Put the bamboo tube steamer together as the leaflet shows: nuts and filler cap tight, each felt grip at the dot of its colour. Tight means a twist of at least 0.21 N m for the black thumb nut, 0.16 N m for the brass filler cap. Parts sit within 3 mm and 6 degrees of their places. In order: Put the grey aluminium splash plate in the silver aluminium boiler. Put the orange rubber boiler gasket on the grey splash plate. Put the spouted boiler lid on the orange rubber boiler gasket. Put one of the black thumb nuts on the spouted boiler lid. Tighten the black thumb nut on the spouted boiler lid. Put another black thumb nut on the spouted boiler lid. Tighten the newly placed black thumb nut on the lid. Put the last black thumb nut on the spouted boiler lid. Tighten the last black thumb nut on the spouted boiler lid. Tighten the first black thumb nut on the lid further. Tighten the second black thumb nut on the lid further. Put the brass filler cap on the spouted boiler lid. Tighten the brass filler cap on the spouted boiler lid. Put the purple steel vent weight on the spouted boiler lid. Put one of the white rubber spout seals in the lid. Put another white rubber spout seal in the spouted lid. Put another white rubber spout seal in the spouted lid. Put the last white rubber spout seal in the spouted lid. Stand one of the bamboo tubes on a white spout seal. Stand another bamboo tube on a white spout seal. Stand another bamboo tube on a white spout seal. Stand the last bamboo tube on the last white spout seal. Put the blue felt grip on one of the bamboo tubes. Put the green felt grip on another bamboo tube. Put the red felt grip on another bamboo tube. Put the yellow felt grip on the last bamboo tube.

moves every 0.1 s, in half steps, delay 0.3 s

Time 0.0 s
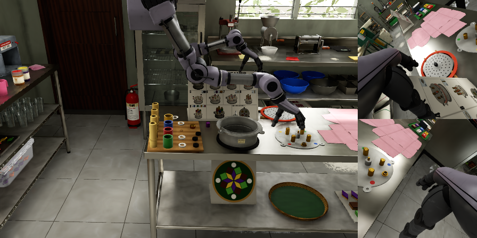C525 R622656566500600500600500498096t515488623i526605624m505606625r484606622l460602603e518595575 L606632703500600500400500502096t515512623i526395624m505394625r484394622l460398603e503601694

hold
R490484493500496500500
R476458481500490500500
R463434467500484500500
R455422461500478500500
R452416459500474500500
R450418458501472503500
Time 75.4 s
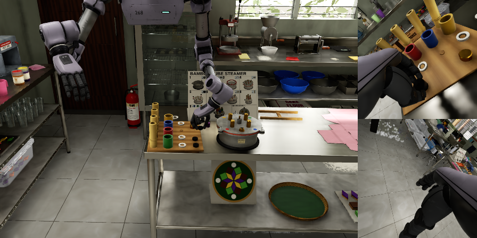C525 R408598514500600500569500427096t515488623i526605624m505606625r484606622l460602603e374591598 L528679610500600500600500502023t514471624i522433625m505434625r488457556l472460551e533598677

L514464499499462502500t502490498
L520468497499462502500m500504499
L522472496500462500500i500506498
L525474495498460499500t501490497
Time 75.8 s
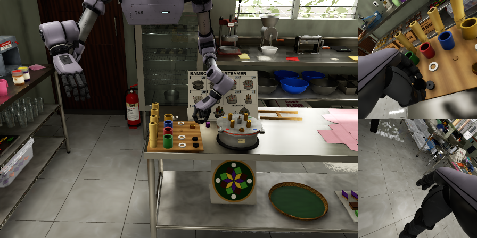C525 R408598514500600500569500427096t515488623i526605624m505606625r484606622l460602603e374591598 L530669610500600501594500534023t515471624i522433625m505434624r488457556l472460551e541591689

L528478494498460499500t501489497
L531482493500460500500t501488496i499507498m500505498
L531486493500460500500t501487496i499508498m500506498
L530488495498460499500t501488496m500505498
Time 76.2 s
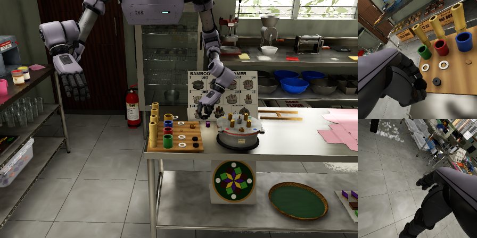C525 R408598514500600500569500427096t515488623i526605624m505606625r484606622l460602603e374591598 L535663609500600500581500559023t515471624i522433625m505434625r488457556l472460551e547584695

L530490495498460499500t501486496i499509498m500506498
L530492491500462500500t501485496m500507498
L531492492501460498500t501484496i499510498
L531494492499460497500
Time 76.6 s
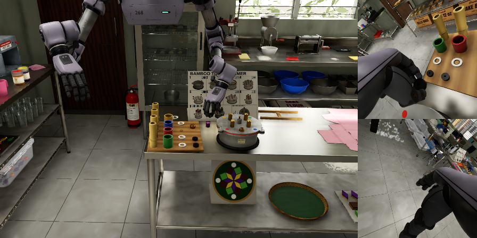C525 R408598514500600500569500427096t515488623i526605624m505606625r484606622l460602603e374591598 L541660608499600500561500580022t515471624i522433625m505434625r488457556l472460551e551579699

L530496495498460499500
L528496494500460500500t502487496i499508498m500506498
L528496494501460498500t502489497i500507498m500505498
L529496493501460498500t502490497i500506498
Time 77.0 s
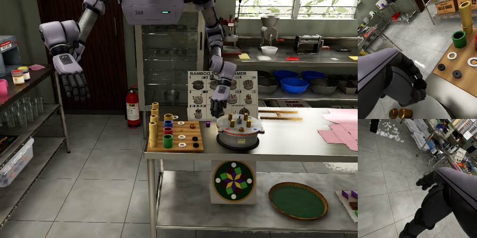C525 R408598514500600500569500427096t515488623i526605624m505606625r484606622l460602603e374591598 L548659606500600500536500593022t514471624i522434625m505434625r488457556l472460551e550578701

L531496493499460497500t501491498m500504499
L533496493499460497500
L531498493501460498500t501489497
L530500491500460500500m500504498
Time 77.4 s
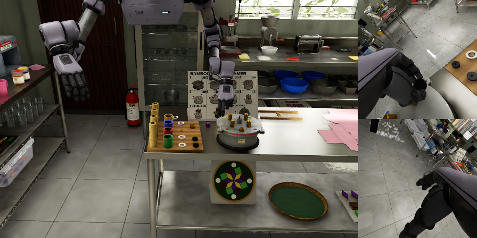C525 R408598514500600500569500427096t515488623i526605624m505606625r484606622l460602603e374591598 L554658605499600500507500600023t515471624i522433625m505434625r488457556l472460551e546578702

L529500493500460500500
L530498495501460498500
L528496494501460498500t502488497i500507499m500505499
L529496493501460498500t502487496m500506498
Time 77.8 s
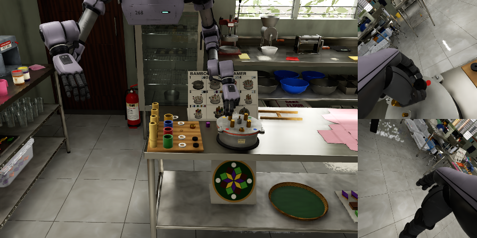C525 R408598514500600500569500427096t515488623i526605624m505606625r484606622l460602603e374591598 L560657603499600500478500598023t515471624i522433625m505434625r488457556l472460551e543580701

L529498493501460498500
L530498495499460497500t501488497m500505498
L531498493498460499500
L531498493500462500500t501490497
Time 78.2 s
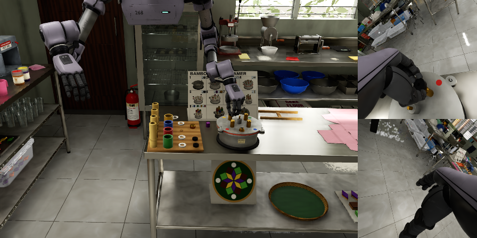C525 R408598514500600500569500427096t515488623i526605624m505606625r484606622l460602603e374591598 L565657602499600500455499589022t515471624i522433626m505434625r488457556l472460551e542582700

L531496492501462498500
L531496492501460498500t501491498i500506498m500503499
L530496491500460500500t501490498m500504499
L530496491500460500500t501489497
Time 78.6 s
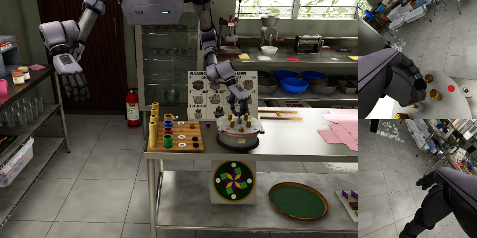C525 R408598514500600500569500427096t515488623i526605624m505606625r484606622l460602603e374591598 L572656601499600500431500573022t515471624i522433626m505434625r488457556l472460551e541585696

L531496493501460498500t501490498
L531498492501460498500t500492498i500505499m500503499
L533498493502460501500t500491498m500504499
L534500491502460501500t501492498m500503499
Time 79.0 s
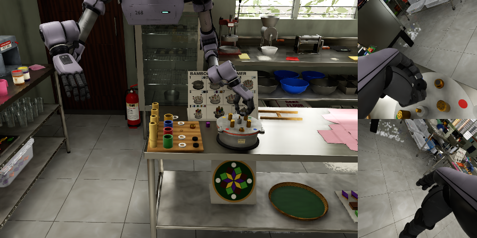C525 R408598514500600500569500427096t515488623i526605624m505606625r484606622l460602603e374591598 L579655599500600499412500547023t515471624i522433625m505434625r488457556l472460551e542591689

L536500492501460498500
L536500492501462498500t501491498
L538502493501462498500t501492498
L538506493500460500500
